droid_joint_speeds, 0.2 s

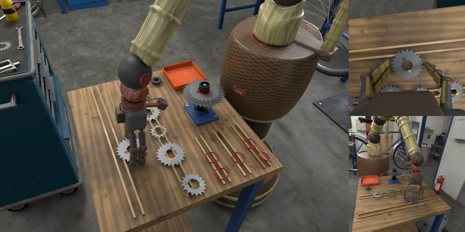R joints 3 37 29 73 -3 35 25, 723 -45 16, 10 -4 -99, -42 -91 -1, 105. Torso joints 255. Base. Camera 1000 391 668, -51 -48 -71, -71 71 3

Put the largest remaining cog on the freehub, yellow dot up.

[0.00, 0.00, 0.00, 0.00, 0.00, 0.00, 0.01, 0.32, 0.000, 0.000, 0.000, 0.00]
